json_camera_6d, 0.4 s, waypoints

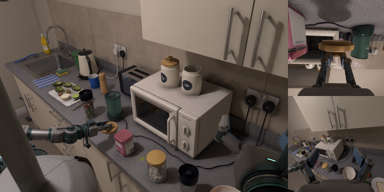R 203 60 415, 27 -47 84, 95 27 -16, 96. L -196 153 1214, 70 -15 69, -69 -35 63, 24. Base. Camera 1786, -6 -84 -53
{"right": {"position": [0.203, 0.060, 0.415], "rotation": [0.151, -0.843, -0.517, 0.951, 0.266, -0.157], "gripper": 0.096}, "left": {"position": [-0.196, 0.153, 1.214], "rotation": [-0.151, 0.925, 0.350, -0.694, -0.351, 0.629], "gripper": 0.024}, "base": [0.000, 0.000, 0.000]}

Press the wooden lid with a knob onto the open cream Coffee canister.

{"right": {"position": [0.203, 0.060, 0.415], "rotation": [0.151, -0.843, -0.516, 0.951, 0.266, -0.157], "gripper": 0.096}, "left": {"position": [-0.193, 0.067, 1.169], "rotation": [-0.149, 0.924, 0.352, -0.692, -0.352, 0.630], "gripper": 0.000}, "base": [0.000, 0.000, 0.000]}
